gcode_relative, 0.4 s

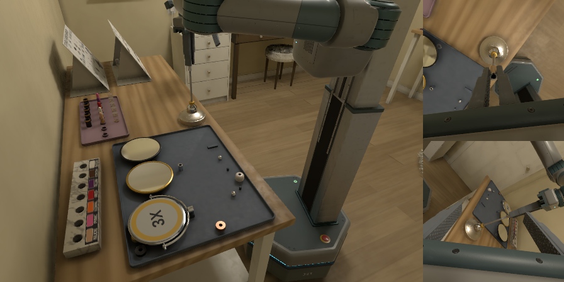R 435 -334 307, -10 94 -33, 61 32 72, 128. L 533 -109 260, 0 1 -100, -53 -85 -1, 14. Base. Camera 561 920 614, -9 -81 -58, -99 11 0

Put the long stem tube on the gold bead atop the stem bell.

T2 G91 G1 X0.2 Y0.2 Z-12.5 A0.0 B0.0 C0.0 S0.0
